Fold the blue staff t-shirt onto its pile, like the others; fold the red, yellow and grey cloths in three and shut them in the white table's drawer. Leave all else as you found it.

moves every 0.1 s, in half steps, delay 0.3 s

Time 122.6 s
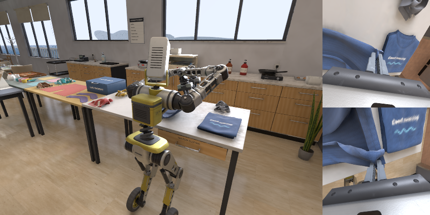C522 R553606548525596486583471452007e595548509 L579606596525596486583471451007e496571599

R490456505495500490500e453456494 L492454506494500492500
R481464512499500497500e458462494 L481464512499500497500
R467468520502500505500e459468496 L467470520502500505500
R455472526504500508500e461478509 L455472525504500508500
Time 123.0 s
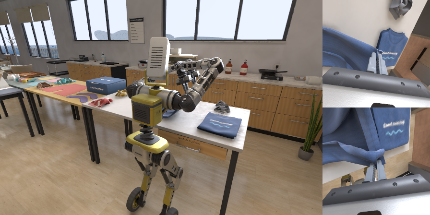C522 R551593549533592481580461454007e585537509 L577593597533592481580462453005e492567600

R447478530506500508500 L447476530504500508500
R444484533506500508500 L444484533506500508500
R444492531506500508500 L444492531506500508500
R447498530506500508500 L447498530505500510500
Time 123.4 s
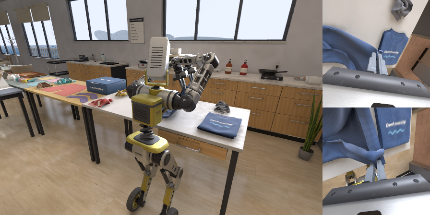C522 R544586553530594482581465453007e576530509 L569586601530594482581465453005e488563601

R450500529507500511500 L447500530507500511500
R450504529506500513500 L449502531507500511500
R450506529506500513500 L450504529506500513500
R452508528507500511500 L452508528506500513500
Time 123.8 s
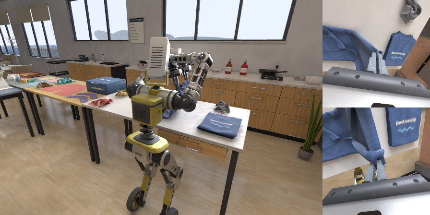C522 R531585561524596486583472452007e569530516 L557585608524596486583473451005e480561605

R457508525507500509500 L457508525505500510500
R466506520506500508500 L466508520504500508500
R476506515 L476506513504500506500
R487504506501500503500 L489504507
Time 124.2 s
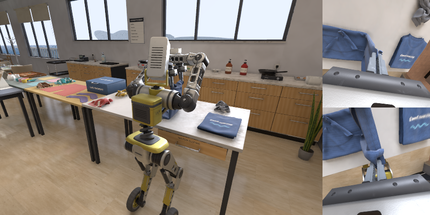C522 R521586567516598491585482450007e564531521 L546586615516598491585482450005e474561608

hold
hold
L500500500
hold
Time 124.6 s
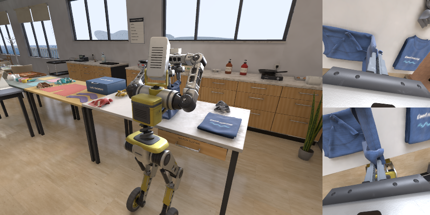C522 R516587570512599493585486450007e561532524 L542587617512599493585486450005e470561609

hold
hold
hold
hold
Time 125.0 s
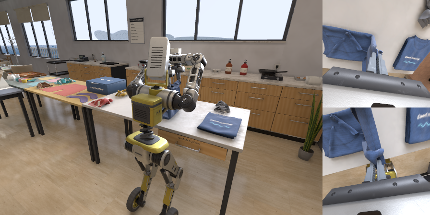C522 R516587569512599493585486450007e561532524 L542587617512599493585486450005e470561610

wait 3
R489508507502500505500 L490508505
R478516514505500510500 L476516513501500503500
R466524518508500513500 L464522519
R457528521509500516500 L458526523
R453530524510500519500e495510513 L455528525501500503500
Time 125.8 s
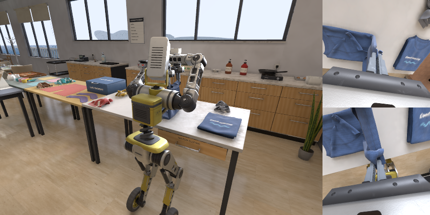C522 R515588570510599494586489450007e562532524 L540588618512599493586486450005e469562610

R453530526510500519500 L455530525
R455528525510500519500 L453530524
R455528525510500519500 L453528524501502503500
R459526521511500517500 L458526523
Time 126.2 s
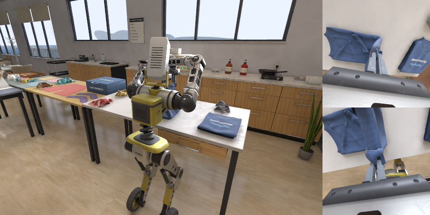C522 R505595576497600502586503450007e561535527 L531594623511599494586488450005e460565613

R464522519509500516500 L464524519501500503500
R471518515506500513500 L471518515
R480514510506500508500 L481514512
R490506505 L490506505
